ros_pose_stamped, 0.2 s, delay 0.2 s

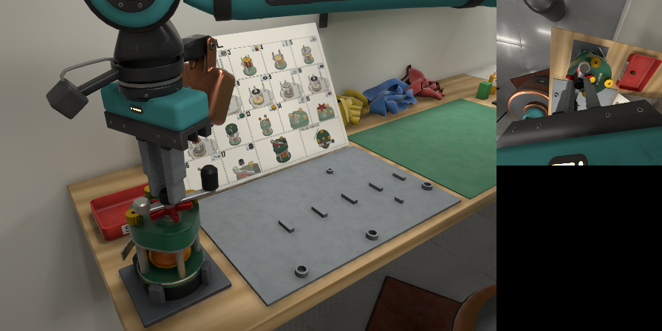R 784 336 168, 0 -1 -100, 96 -28 0, 19. Camera 579 667 409, 26 -83 -49, -96 -29 -2
pose: {position: {x: 0.7839, y: 0.3357, z: 0.1679}, orientation: {x: 0.799, y: 0.601, z: -0.003, w: 0.003}}
gripper: {position: 0.0188}

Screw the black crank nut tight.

pose: {position: {x: 0.7841, y: 0.3372, z: 0.1699}, orientation: {x: 0.866, y: 0.499, z: 0.000, w: 0.000}}
gripper: {position: 0.0000}
